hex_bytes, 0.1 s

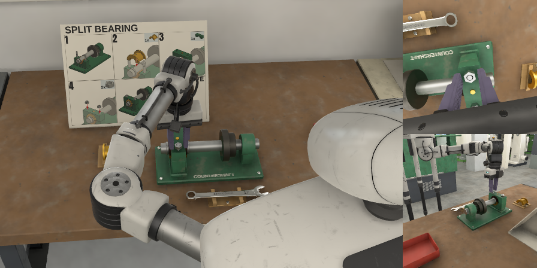R -32 904 933, 0 100 0, -98 0 -18, 26. Camera 1908, 2 68 73, 100 -3 0

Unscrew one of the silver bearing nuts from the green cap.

800800800800800807FFD
